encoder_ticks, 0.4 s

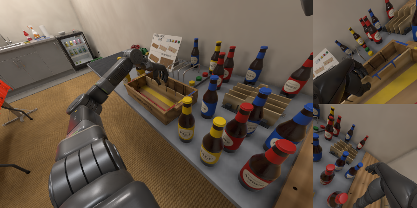R joints 120 12 -68 103 -103 111 -95, 436 25 1083, 0 0 -100, 100 0 0, 96, tips 15 -12 123, 21 106 124, 4 106 125, -13 107 122, -28 104 102. L joints 5 76 26 88 84 -68 -12, 477 583 901, 12 -2 -99, -99 5 -12, 20, tips 15 -30 124, 21 -65 125, 4 -64 125, -12 -64 122, -28 -63 109. Torso joints 180. Base. Head 54 35. Camera 128 75 1270, 37 66 -65, 80 -58 -14
3413,2188,1272,3221,882,3308,972,96,15,-12,123,21,106,124,4,106,125,-13,107,122,-28,104,102,2110,2916,2348,3050,3001,1277,1917,20,15,-30,124,21,-65,125,4,-64,125,-12,-64,122,-28,-63,109,180,0,0,2048,2668,2451

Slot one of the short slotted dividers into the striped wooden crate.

3413,2188,1272,3221,882,3308,972,96,15,-12,123,21,106,124,4,106,125,-13,107,122,-28,104,102,2119,2931,2347,3049,3010,1268,1923,21,15,-29,124,22,-64,125,4,-65,125,-12,-66,122,-28,-68,109,180,0,0,2048,2668,2451
